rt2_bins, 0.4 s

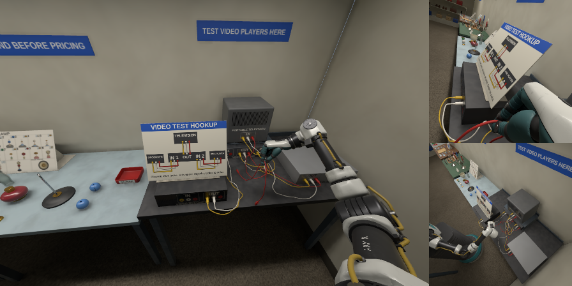R 469 -436 247, -5 42 -91, 72 64 26, 0, tips 15 44 125, 17 50 125, 7 45 63, -10 43 56, -22 42 51. Base. Head -21 32. Camera 87 -39 688, 77 -31 -56, -37 -93 1

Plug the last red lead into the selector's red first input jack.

0 136 126 141 122 119 115 255 128 128 128 128 128 128 128 128 128 128 128 128 128 128 128 128 128 128 128 128
